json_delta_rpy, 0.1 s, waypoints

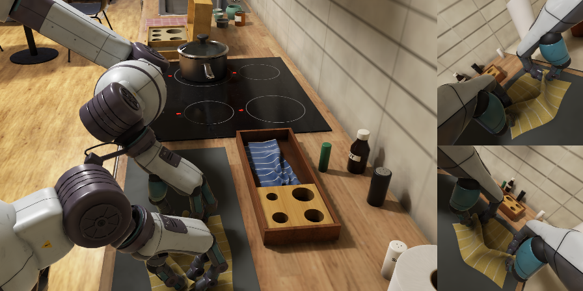R 680 -193 929, 0 0 -100, 82 57 0, 6, tips 23 50 148, 30 72 151, 6 82 152. L 630 -56 930, 0 0 -100, -100 -9 0, 10, tips 23 -48 150, 30 -72 152, 6 -85 153. Base. Camera 840 -619 1483, -19 82 -53, 97 23 0

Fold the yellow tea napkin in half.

{"right": {"position": {"x": -0.1, "y": -0.2, "z": -3.3}, "rotation": {"roll": 0.0, "pitch": -0.2, "yaw": 0.0}, "grip": 0.11, "thumb": {"thumb_x": -1.1, "thumb_y": -6.8, "thumb_z": 3.0}, "index": {"index_x": 0.0, "index_y": 2.3, "index_z": 1.6}, "middle": {"middle_x": 0.0, "middle_y": -0.6, "middle_z": -0.6}}, "left": {"position": {"x": -0.9, "y": -0.2, "z": -2.6}, "rotation": {"roll": -0.1, "pitch": 0.3, "yaw": 0.0}, "grip": 0.14, "thumb": {"thumb_x": -1.1, "thumb_y": 10.7, "thumb_z": 2.7}, "index": {"index_x": 0.0, "index_y": -6.8, "index_z": 1.7}, "middle": {"middle_x": 0.0, "middle_y": 2.3, "middle_z": 0.5}}, "base": {"forward": -0.1, "left": 0.2, "turn_left": 0.0}}
